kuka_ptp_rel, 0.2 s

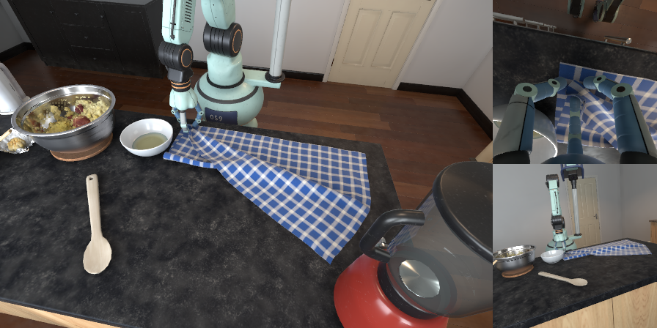R joints 13 9 143 4 22 -86, 271 -69 22, 0 0 -100, 35 94 0, 31, tips 0 -23 147, 20 12 147, -20 12 146. Torso joints 292. Camera 944 243 570, -69 -9 -72, -17 99 3

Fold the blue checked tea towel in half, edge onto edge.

PTP_REL {A1 -0.07, A2 -3.84, A3 -0.67, A4 -0.63, A5 4.48, A6 0.76}
GRIP(48.1)
SET_thumb({thumb_x 0.0, thumb_y -8.6, thumb_z -0.3})
SET_index({index_x 7.5, index_y 4.0, index_z -0.7})
SET_middle({middle_x -7.6, middle_y 3.8, middle_z -0.3})
